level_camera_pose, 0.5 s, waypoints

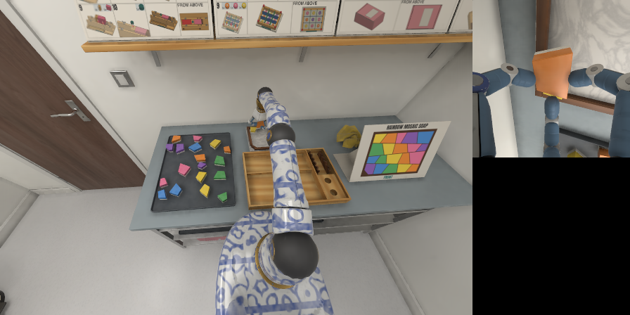R 141 667 777, 0 96 27, -34 25 -90, 34, tips 0 -28 134, 25 15 134, -15 9 129. Base. Camera 745, 0 79 61, 100 0 0
R535667444500596527466525410034t500500500i500500500m500500500 B500500500

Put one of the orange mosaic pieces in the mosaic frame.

R537669443497596527454523414019t500509495i490487493m502501499
